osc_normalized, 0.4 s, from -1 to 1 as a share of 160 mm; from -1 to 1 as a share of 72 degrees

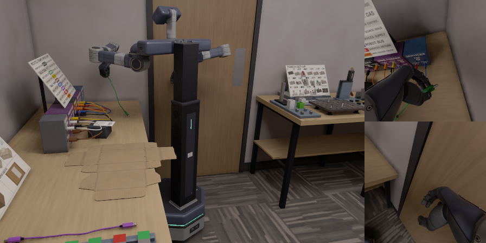R 380 -329 173, 2 21 -98, 100 -8 0, 29, tips 15 25 124, 24 69 125, 6 69 125, -10 40 66, -21 40 59. L 601 180 260, 22 -34 -91, -15 -94 31, 9, tips 14 -33 125, 24 -56 125, 6 -58 126, -10 -43 56, -22 -42 50. Base. Camera -1352 1158 667, 69 -63 -35, -67 -74 2

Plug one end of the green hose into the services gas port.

[0.001, -0.002, -0.001, 0.000, 0.000, 0.000, 0.39, 0.000, 0.000, 0.000, 0.000, 0.000, 0.000, 0.000, 0.000, 0.000, 0.000, 0.000, 0.000, 0.000, 0.000, 0.000, 0.087, 0.111, -0.382, -0.013, 0.083, 0.125, 1.00, 0.000, 0.000, 0.000, 0.000, 0.000, 0.000, 0.000, 0.000, 0.000, 0.000, 0.000, 0.000, 0.000, 0.000, 0.000, 0.000, 0.000, 0.000]
